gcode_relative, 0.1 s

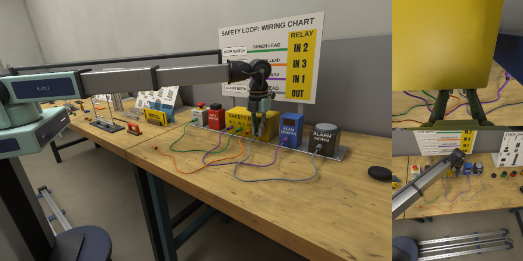R 938 -233 56, 0 0 -100, 56 -83 0, 14. Base. Camera 578 -924 381, 16 92 -37, 97 -21 -10

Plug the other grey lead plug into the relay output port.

G91 G1 X-0.3 Y-0.1 Z-0.2 A0.0 B0.0 C0.0 S31.8
